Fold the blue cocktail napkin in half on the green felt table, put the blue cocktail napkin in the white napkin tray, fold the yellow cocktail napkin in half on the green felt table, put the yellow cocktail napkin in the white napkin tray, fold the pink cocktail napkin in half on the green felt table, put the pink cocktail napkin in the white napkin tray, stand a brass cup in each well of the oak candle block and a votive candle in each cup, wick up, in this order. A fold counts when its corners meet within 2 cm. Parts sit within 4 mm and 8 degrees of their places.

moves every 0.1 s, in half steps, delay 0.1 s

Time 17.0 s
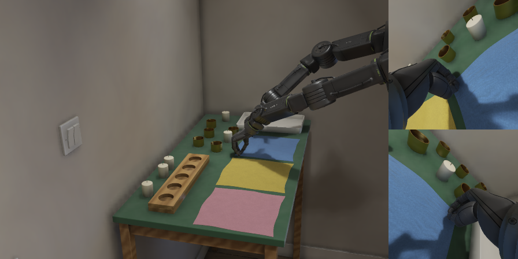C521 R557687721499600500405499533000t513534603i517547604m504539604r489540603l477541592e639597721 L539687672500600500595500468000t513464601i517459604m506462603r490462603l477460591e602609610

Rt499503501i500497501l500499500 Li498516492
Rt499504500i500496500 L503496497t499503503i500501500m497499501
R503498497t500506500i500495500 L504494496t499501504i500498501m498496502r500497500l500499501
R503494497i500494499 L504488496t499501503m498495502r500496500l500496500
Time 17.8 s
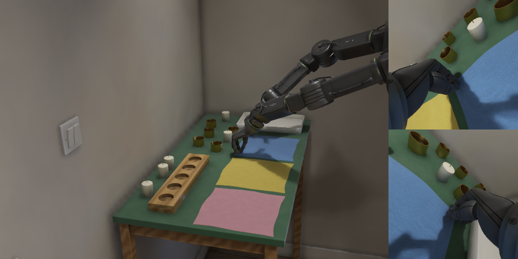C521 R557685721500600500405500532000t512536605i518542605m503538605r489538602l477540592e639596722 L539684672500600500595500468000t512465604i518458606m503459605r490458603l477456591e600608607

R507482496 L506482495t501494498i499505498m500501499e495504486
R504488496t501494501i498501500m501505500r500504500l500504500 L504486496t501499499i499503499m501500500e499502493
R503492497m500506501 L504492496i500503499
Lt501498499
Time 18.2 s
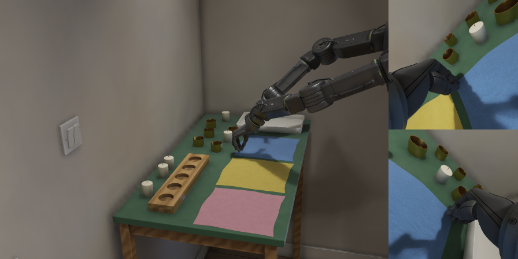C521 R557682720500600500405500533000t511545602i518542605m503537604r489540602l477542591e640594723 L540682672500600500595500468000t512464604i518457606m503459605r490458603l477456591e598608603

Rt501500499i500496499m500502501 Lm500501500
Rt500499499i500497499m500502501
Rt499494501i500499500m500503502
Rt499492501i500501500m500504502
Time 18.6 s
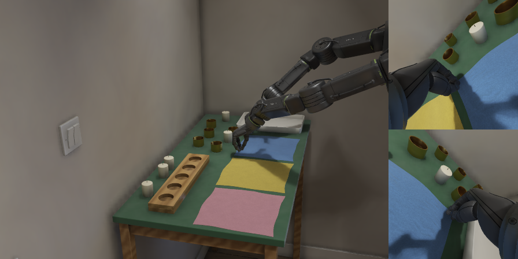C521 R557682720500600500405500533000t512544601i519541605m503538603r489542602l477544592e640593723 L540682672500600500595500468000t512465604i518458606m504459605r490458603l477456591e598608603

Rt499496500i501500500m500503501
Rt498495500i501500500
Rt498497500
Rt497494501i501503501m499506503r500502501l500502501 Lt500501500i500499500m500497501r500497501l499497501
R504500496t496481504i502515504m498517505r500509502l498511502 L504498496t500517503i502482503m499485503r499483504l497487503
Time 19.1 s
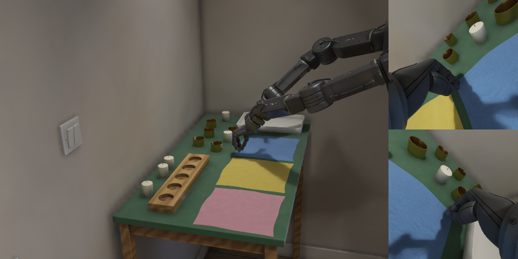C521 R557682721500600500405500533000t512543600i520540605m504537603r489542602l477544592e640593723 L540682672500600500595500468000t512465604i518458606m504459605r490458603l477456591e598608603

Rt496465503i503530503m498533505r499525502l498526501 L507500496t500535502i501464502m499462503r499463502l498464498
R507500496t497465502i503536501m498535503r500527500l501527499 L510500496t501541499i500457498m500460500r500461499l501463494
R507500496t500472499i500523500m501520499r501520499l501519498 L512502495t501530497i498470496r501473497
R509502495i498514499m501512498l501511497 L513502496m501485497r501487497l503489495
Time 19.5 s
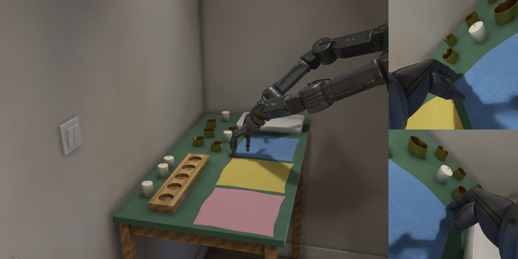C521 R558682720500600500405500533037t509515603i523564609m502565608r489563604l475567593e640593723 L540682672500600500595500468057t512495607i520425608m503426609r488426606l474425592e598609602

Rt501493500r500508499l501506498 L512502495t500506498m500492498r501493498
R509502495t501499500i497504498l501503499 L512502495
Rt501501501i498502498l501502500 L512502495r500497499
R509502495t501500501 L512502495
